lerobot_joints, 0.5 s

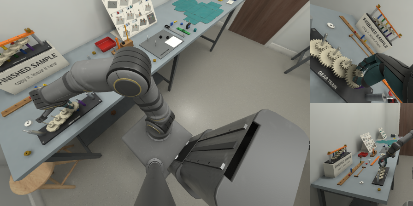R joints -11 11 31 108 -46 41 68, 450 252 73, 0 0 -100, 100 3 0, 18, tips 14 23 104, 21 53 105, 6 54 105. Torso joints 420. Base. Camera -18 114 551, 31 -32 -90, -72 -69 0
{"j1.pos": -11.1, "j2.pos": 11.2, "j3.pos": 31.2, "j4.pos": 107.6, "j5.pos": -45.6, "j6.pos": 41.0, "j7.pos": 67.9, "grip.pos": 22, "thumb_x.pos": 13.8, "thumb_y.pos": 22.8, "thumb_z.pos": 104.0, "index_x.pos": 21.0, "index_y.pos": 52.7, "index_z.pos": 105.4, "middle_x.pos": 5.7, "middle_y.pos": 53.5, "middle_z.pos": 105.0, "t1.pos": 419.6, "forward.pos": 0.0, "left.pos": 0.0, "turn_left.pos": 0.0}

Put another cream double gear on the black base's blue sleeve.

{"j1.pos": -11.0, "j2.pos": 11.1, "j3.pos": 31.2, "j4.pos": 107.4, "j5.pos": -45.3, "j6.pos": 41.2, "j7.pos": 67.6, "grip.pos": 26, "thumb_x.pos": 13.8, "thumb_y.pos": 21.6, "thumb_z.pos": 104.0, "index_x.pos": 20.9, "index_y.pos": 53.9, "index_z.pos": 105.5, "middle_x.pos": 5.6, "middle_y.pos": 56.1, "middle_z.pos": 105.3, "t1.pos": 419.6, "forward.pos": -0.2, "left.pos": 0.1, "turn_left.pos": 0.0}
